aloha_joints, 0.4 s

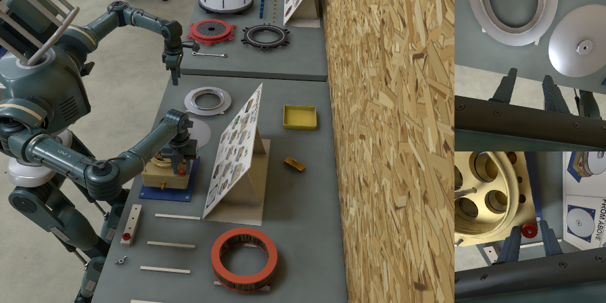R joints 85 28 -90 94 -94 88 155, 470 -91 935, 0 0 -100, 100 2 0, 32. L joints 71 79 -67 118 89 -96 38, 373 361 982, 0 0 -100, 0 -100 0, 43. Torso joints 403. Base. Camera 743 -1135 2019, -8 72 -68, 99 10 -1
[1.241, 1.376, -1.166, 2.057, 1.555, -1.675, 0.665, 0.39, 1.488, 0.490, -1.572, 1.648, -1.648, 1.537, 2.707, 0.29, 0.403, 0.000, 0.000, 0.000]

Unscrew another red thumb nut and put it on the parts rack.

[1.242, 1.376, -1.166, 2.058, 1.555, -1.675, 0.665, 0.39, 1.488, 0.491, -1.573, 1.651, -1.650, 1.537, 2.702, 0.00, 0.403, 0.000, 0.000, 0.000]
